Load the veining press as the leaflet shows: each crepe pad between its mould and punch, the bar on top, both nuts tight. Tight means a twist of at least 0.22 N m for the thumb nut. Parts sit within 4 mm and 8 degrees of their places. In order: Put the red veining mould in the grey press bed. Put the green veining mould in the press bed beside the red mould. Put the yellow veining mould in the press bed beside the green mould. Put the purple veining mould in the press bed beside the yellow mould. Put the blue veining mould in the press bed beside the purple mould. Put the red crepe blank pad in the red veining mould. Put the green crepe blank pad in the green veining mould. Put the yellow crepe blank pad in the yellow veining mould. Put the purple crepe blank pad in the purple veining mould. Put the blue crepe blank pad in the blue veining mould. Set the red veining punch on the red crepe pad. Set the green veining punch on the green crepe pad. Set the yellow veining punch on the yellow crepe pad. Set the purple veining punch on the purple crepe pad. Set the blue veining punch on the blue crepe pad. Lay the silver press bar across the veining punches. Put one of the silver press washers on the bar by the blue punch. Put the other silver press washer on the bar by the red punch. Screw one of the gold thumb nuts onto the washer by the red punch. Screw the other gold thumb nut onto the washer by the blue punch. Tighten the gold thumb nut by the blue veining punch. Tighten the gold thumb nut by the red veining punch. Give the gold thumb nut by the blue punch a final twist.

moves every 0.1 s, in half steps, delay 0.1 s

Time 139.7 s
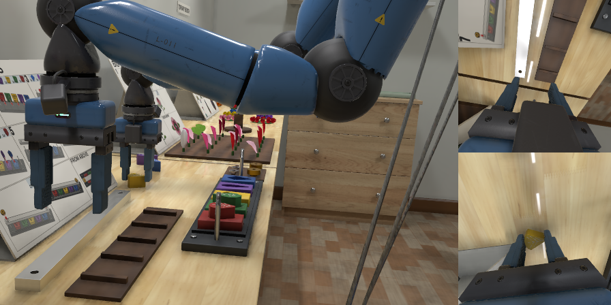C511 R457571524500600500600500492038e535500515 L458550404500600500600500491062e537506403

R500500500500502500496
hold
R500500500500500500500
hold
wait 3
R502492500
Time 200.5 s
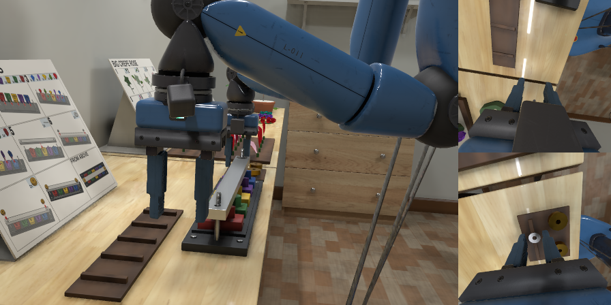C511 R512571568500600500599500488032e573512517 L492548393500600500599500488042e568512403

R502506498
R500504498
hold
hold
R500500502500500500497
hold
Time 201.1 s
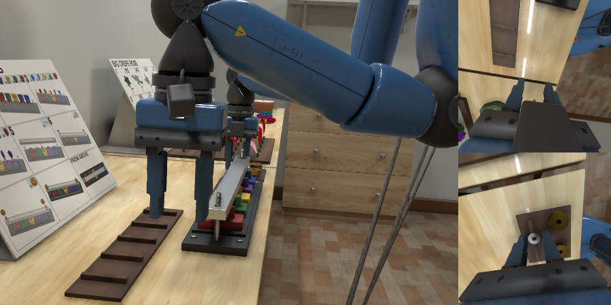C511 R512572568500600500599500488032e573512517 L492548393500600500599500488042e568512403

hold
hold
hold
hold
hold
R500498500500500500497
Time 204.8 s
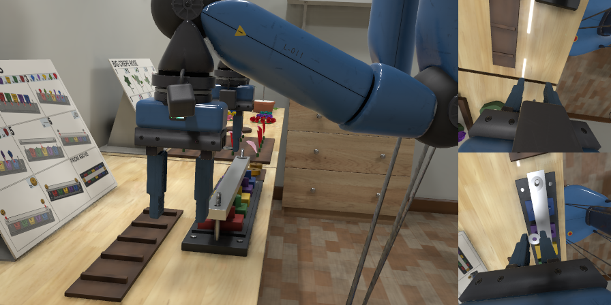C511 R505549506500600500599500488023e581512510 L492548393500600500599500488042e568512403

R491498414
R495498415
R499498416
R502498418
R499500416
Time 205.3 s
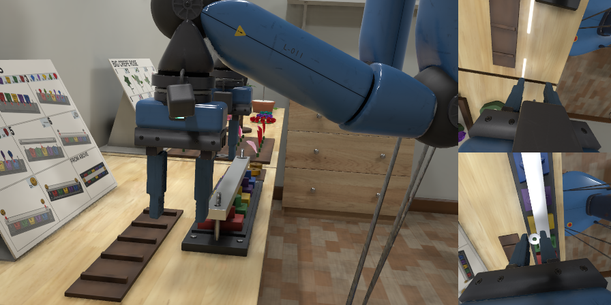C511 R503548482500600500599500488023e575512507 L492548393500600500599500488042e568512403

R499504414
R498504412
R498504412
R499502414
R499500416
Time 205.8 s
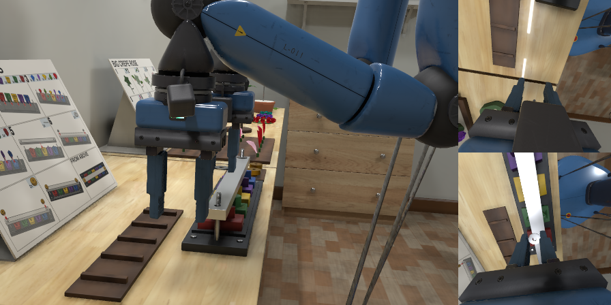C511 R503549458500600500599500488023e567511500 L492548393500600500599500488042e568512403

R501500422
R501502432
R499508451
R500514471
R501514487
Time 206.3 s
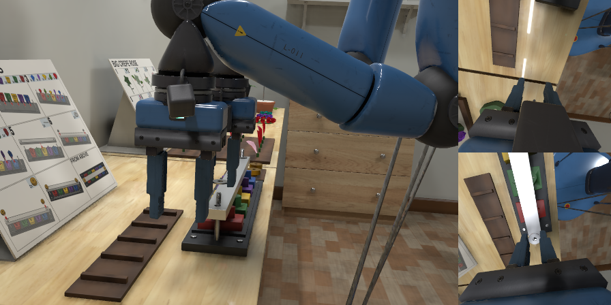C511 R503551440500600500599500488023e561508492 L492548393500600500599500488042e568512403

R499508496
R500504498
hold
hold
hold
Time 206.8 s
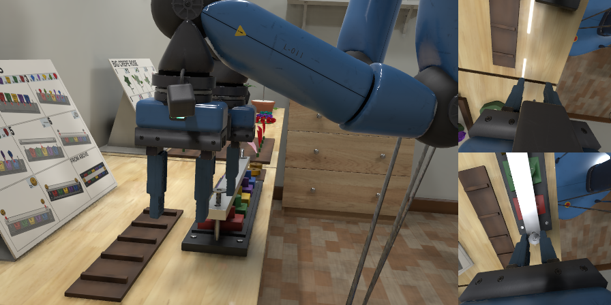C511 R503553439500600500599500488023e561508492 L492548393500600500599500488042e568512403

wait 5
R500500498
R498500498
R498500498
hold
R500500500
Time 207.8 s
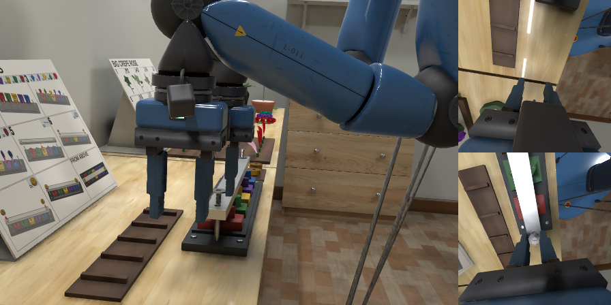C511 R502553439500600500599500488023e561508492 L492548393500600500599500488042e568512403

R500502500
R500504500
R500504500
R500504500
R500506500
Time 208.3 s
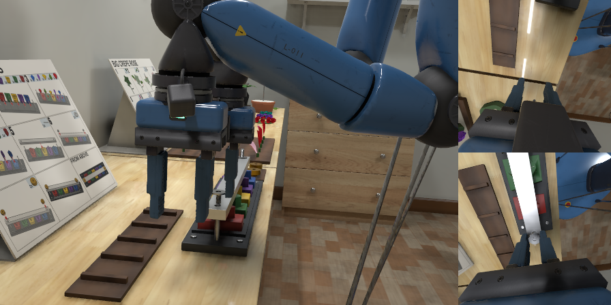C511 R503553439500600500599500488023e561508492 L492548393500600500599500488042e568512403

hold
hold
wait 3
R500500500
R500502500
R502504500
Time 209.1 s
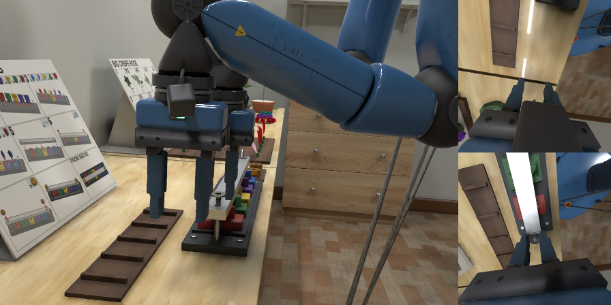C511 R503554439500600500599500488023e561508492 L492548393500600500599500488042e568512403

R502504500
R500506500
R500508500
R502508500
R502508500
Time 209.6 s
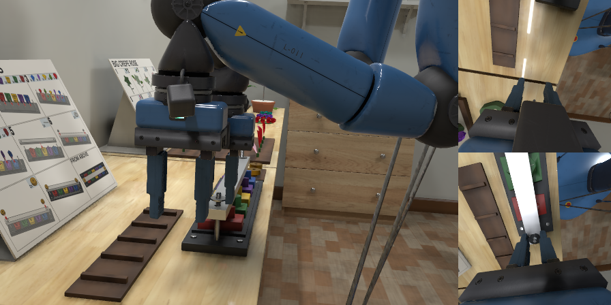C511 R503556439500600500599500488023e562508492 L492548393500600500599500488042e568512403

R500506500
R500504500
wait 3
R500500500500500500519
hold
hold
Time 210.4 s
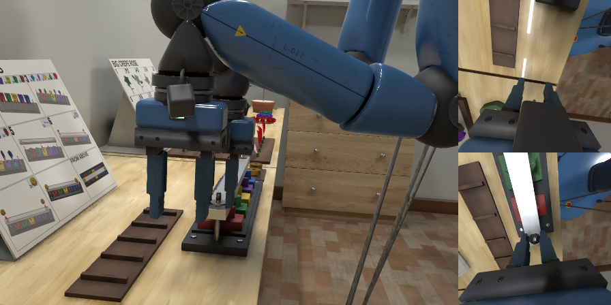C511 R503557439500600500599500488023e562509492 L492548393500600500599500488042e568512403

hold
hold
hold
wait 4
R500490500
R501478504
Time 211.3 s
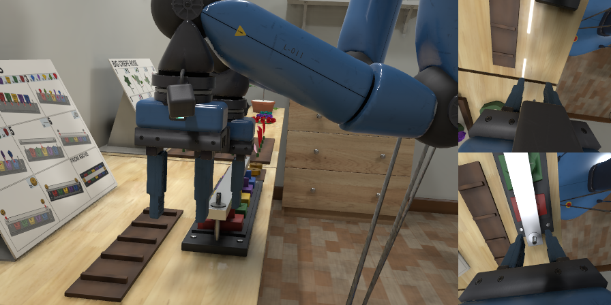C511 R503557439500600500599500488042e562508492 L492548393500600500599500488042e568512403

R502466518
R504462536
R506476560
R508492580
R512500588502498500500
